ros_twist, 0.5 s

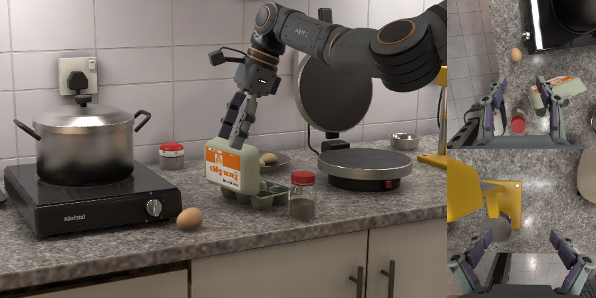R 640 -215 175, 0 0 -100, 0 -100 0, 106. L 482 587 176, 12 35 -93, 99 -12 8, 60. Camera -771 1203 467, 88 -42 -22, -43 -90 0

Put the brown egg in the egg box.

right_twist: {linear: {x: 0.000, y: 0.000, z: 0.000}, angular: {x: 0.00, y: 0.00, z: 0.00}}
right_gripper: {position: 0.106}
left_twist: {linear: {x: -0.003, y: 0.064, z: -0.110}, angular: {x: 0.01, y: -0.02, z: 0.09}}
left_gripper: {position: 0.060}
